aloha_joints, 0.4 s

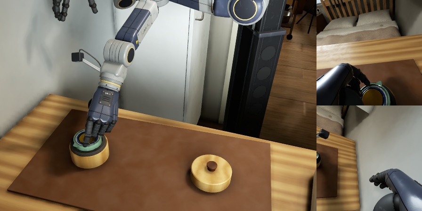R joints 4 77 -37 83 42 -101 24, 555 9 310, 2 7 -100, 90 44 5, 96, tips 15 -12 123, 21 106 124, 4 106 125, -13 107 122, -28 104 102. L joints -39 89 107 89 -87 -30 35, 588 333 92, 40 -9 -91, -20 -98 1, 39, tips 15 -10 124, 15 -83 125, 6 -44 70, -10 -41 61, -22 -40 56. Torso joints 586. Camera 583 1025 676, -22 -78 -59, -96 27 0
[-0.678, 1.550, 1.873, 1.562, -1.526, -0.519, 0.609, 0.41, 0.015, -0.010, 0.124, 0.015, -0.083, 0.125, 0.006, -0.044, 0.070, -0.010, -0.041, 0.061, -0.022, -0.040, 0.056, 0.075, 1.337, -0.645, 1.449, 0.740, -1.763, 0.419, 1.00, 0.015, -0.012, 0.123, 0.021, 0.106, 0.124, 0.004, 0.106, 0.125, -0.013, 0.107, 0.122, -0.028, 0.104, 0.102, 0.586]

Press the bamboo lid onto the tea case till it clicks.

[-0.686, 1.603, 1.871, 1.670, -1.453, -0.524, 0.473, 0.41, 0.015, -0.009, 0.124, 0.015, -0.083, 0.125, 0.006, -0.043, 0.074, -0.010, -0.041, 0.065, -0.021, -0.039, 0.058, 0.074, 1.340, -0.644, 1.448, 0.741, -1.765, 0.419, 1.00, 0.015, -0.012, 0.123, 0.021, 0.106, 0.124, 0.004, 0.106, 0.125, -0.013, 0.107, 0.122, -0.028, 0.104, 0.102, 0.585]
